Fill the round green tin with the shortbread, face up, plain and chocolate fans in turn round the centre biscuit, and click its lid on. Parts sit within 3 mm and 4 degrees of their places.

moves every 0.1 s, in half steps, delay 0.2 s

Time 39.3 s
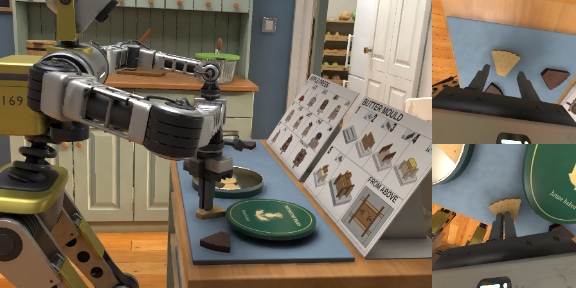C516 R499615512500600500573500432005e484552442 L499610663500600500600500501060e428545668

hold
hold
hold
R500488500500498500540
R500476500500498500540
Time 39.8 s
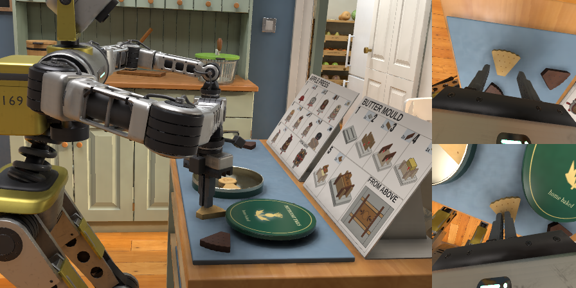C516 R499613512500600500573500432005e484552442 L499610663500600500600500501060e428545668

R502478496500500500537
R503490493
R505498492
R505498492
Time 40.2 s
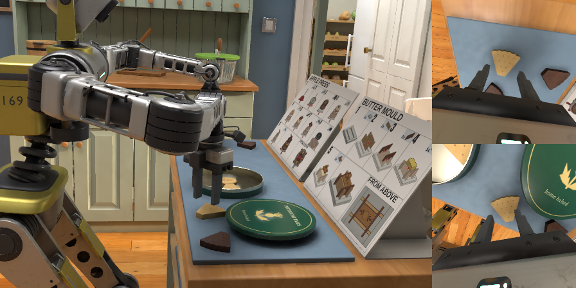C516 R499610512500600500573500432058e484550442 L499610663500600500600500501060e428545668

hold
R501500497
hold
hold
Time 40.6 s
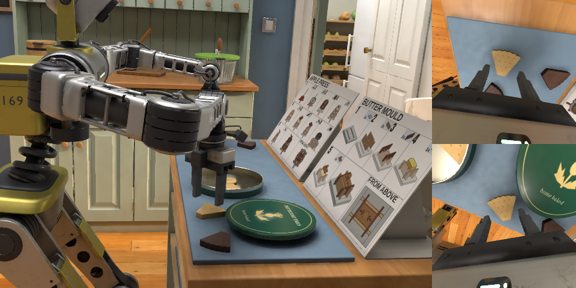C516 R500609511500600500573500432059e483550441 L499610663500600500600500501060e428545668

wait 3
R500514500
R499528498
R499532498
R500526500
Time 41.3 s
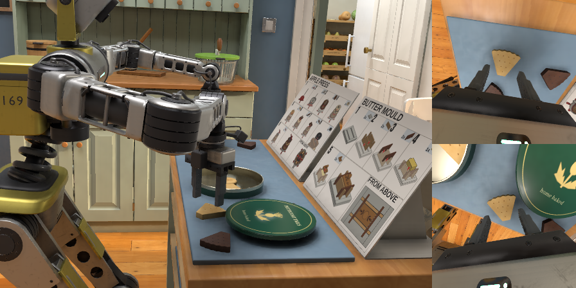C516 R500610511500600500573500432059e483550441 L499610663500600500600500501060e428545668

R500520500
R500512500
hold
hold
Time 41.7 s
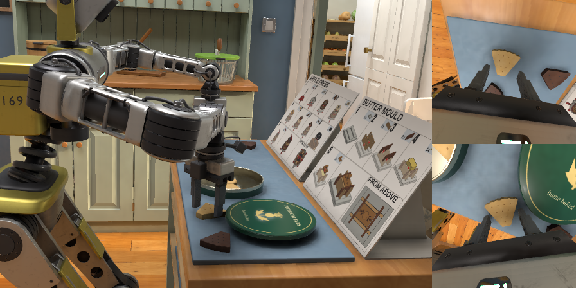C516 R500616510500600500573500432059e483553441 L499610663500600500600500501060e428545668

R500500500
hold
R500500500500502500485
hold
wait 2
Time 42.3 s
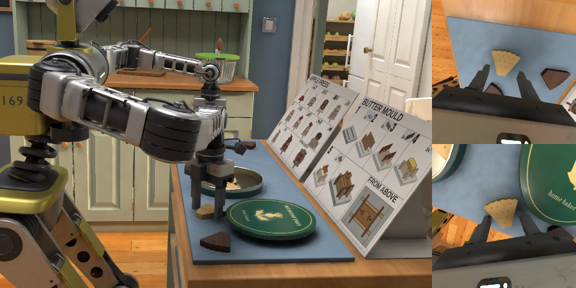C516 R500617510500600500573500431049e483553441 L499610663500600500600500501060e428545668

R500498500
R500486500
R500472500
R500462500
R501458502
